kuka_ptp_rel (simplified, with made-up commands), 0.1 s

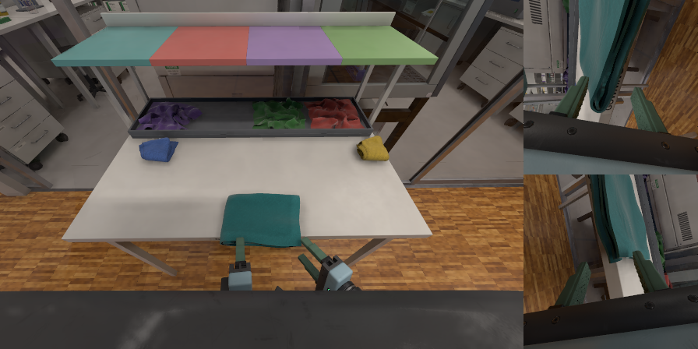R joints 52 56 -99 132 -57 -56 17, 329 -117 810, 81 50 -31, 35 0 93, 60. L joints 29 20 -80 122 -61 -94 -15, 328 56 813, 93 11 -35, -35 0 -94, 60. Torso joints 433. Base. Head 0 52. Camera 175 0 1337, 62 0 -78, 0 -100 0

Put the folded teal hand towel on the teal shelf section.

R: PTP_REL {A1 0.26, A2 -0.37, A3 0.34, A4 -0.59, A5 0.31, A6 0.33, A7 0.17}
R: GRIP(63.8)
L: PTP_REL {A1 0.29, A2 0.08, A3 0.43, A4 -0.20, A5 0.42, A6 0.35, A7 0.03}
L: GRIP(63.7)
